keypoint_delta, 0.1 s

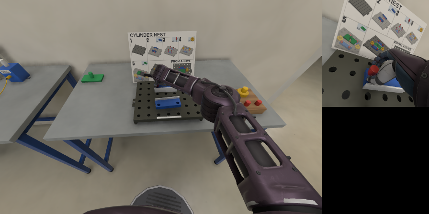R -24 440 552, -22 96 19, 27 -13 95, 33, tips 13 16 105, 20 62 105, 5 62 105, -8 34 51, -19 34 46. Base. Camera 518, 0 76 65, 100 0 0

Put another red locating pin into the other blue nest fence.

R501486500496502486505498515t499492500i500509501m501509500r500500502l501498503 B500500500
